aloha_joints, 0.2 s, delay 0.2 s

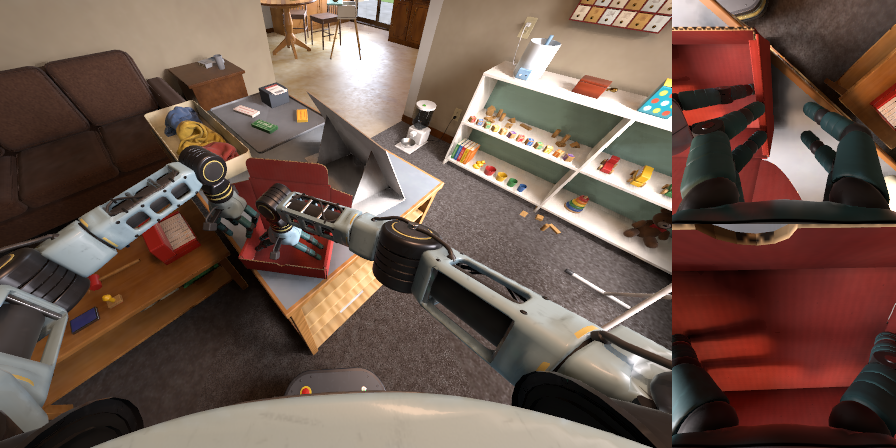R joints 63 -19 -81 38 60 -79 -21, 485 118 825, 4 2 -100, 20 98 3, 112, tips 19 -94 113, 19 93 114, -19 93 114, -19 -94 113. L joints 60 46 -64 88 70 -92 -65, 517 246 904, 1 -2 -100, 20 98 -2, 39, tips 18 28 131, 19 -27 131, -19 -28 131, -19 28 131. Torso joints 723. Base. Head -3 53. Camera 124 -5 1419, 61 -3 -79, -5 -100 0
[1.044, 0.796, -1.117, 1.534, 1.222, -1.599, -1.126, 0.35, 0.018, 0.028, 0.131, 0.019, -0.027, 0.131, -0.019, -0.028, 0.131, -0.019, 0.028, 0.131, 1.107, -0.323, -1.416, 0.669, 1.041, -1.372, -0.366, 1.00, 0.019, -0.094, 0.113, 0.019, 0.093, 0.114, -0.019, 0.093, 0.114, -0.019, -0.094, 0.113, 0.723, 0.000, 0.000, 0.000, -0.051, 0.919]

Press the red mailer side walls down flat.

[1.034, 0.782, -1.136, 1.520, 1.197, -1.587, -1.123, 0.40, 0.018, 0.028, 0.131, 0.019, -0.034, 0.133, -0.019, -0.032, 0.133, -0.019, 0.028, 0.132, 1.108, -0.333, -1.418, 0.655, 1.041, -1.377, -0.369, 1.00, 0.019, -0.094, 0.113, 0.019, 0.095, 0.111, -0.019, 0.100, 0.106, -0.019, -0.095, 0.112, 0.722, 0.000, 0.000, 0.000, -0.050, 0.919]
